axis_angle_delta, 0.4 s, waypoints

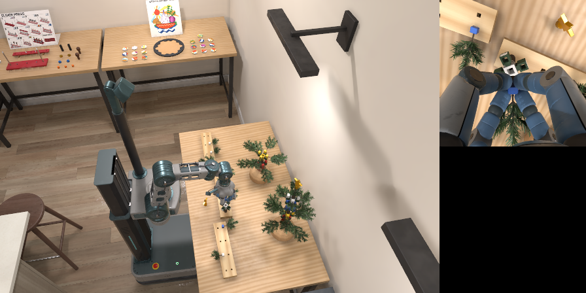R 421 -128 166, 1 -1 -100, 36 93 0, 13, tips 0 -14 157, 15 0 157, 0 17 158, -17 0 158. Base. Camera 303 -984 1665, 7 63 -77, 99 -12 -1

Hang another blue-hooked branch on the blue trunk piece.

position: 0.9 14.3 2.3; rotation: 0.04 0.03 1.00 11.2; gripper: 0.1; thumb: 0.0 1.0 -0.5; index: -1.5 0.0 -0.8; middle: -0.1 -1.9 -1.0; ring: 1.9 0.0 -1.0
base: 0.0 0.0 0.0
